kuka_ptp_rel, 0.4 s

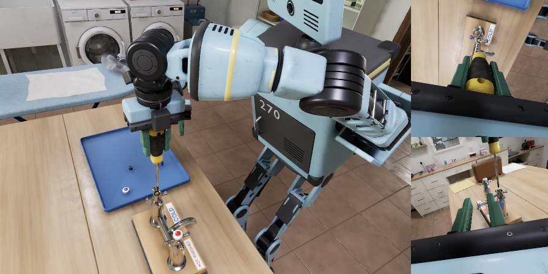R joints 74 65 -66 130 96 -8 -24, 448 -97 1090, 43 90 -8, 90 -43 0, 26. L joints 144 0 -121 54 -46 89 129, 566 24 1172, 0 0 -100, -99 10 0, 32. Torso joints 456. Base. Camera 755 427 1563, -49 -61 -63, -82 57 9

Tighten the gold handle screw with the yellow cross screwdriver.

L: PTP_REL {A1 -0.52, A2 -0.05, A3 -0.16, A4 0.35, A5 -0.26, A6 -0.73, A7 0.20}
L: GRIP(0.0)
